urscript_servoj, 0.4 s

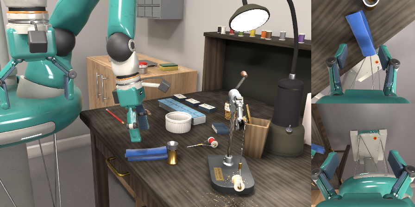R joints -35 48 77 -18 69 43, 492 64 233, 0 0 -100, 0 -100 0, 96. L joints 16 24 135 -79 27 102, 379 325 76, 10 17 -98, 71 -70 -4, 63. Torso joints 530. Camera 1029 -5 401, -82 48 -32, 50 87 1
servoj([-0.6117, 0.8320, 1.3374, -0.3061, 1.1958, 0.7568]) # right
rq_move(0) # right
servoj([0.2716, 0.4259, 2.3524, -1.3729, 0.4726, 1.7840]) # left
rq_move(87) # left
set_torso([0.530])

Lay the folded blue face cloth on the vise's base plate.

servoj([0.2183, 0.4509, 2.3610, -1.4266, 0.5406, 2.2057]) # left
rq_move(96) # left
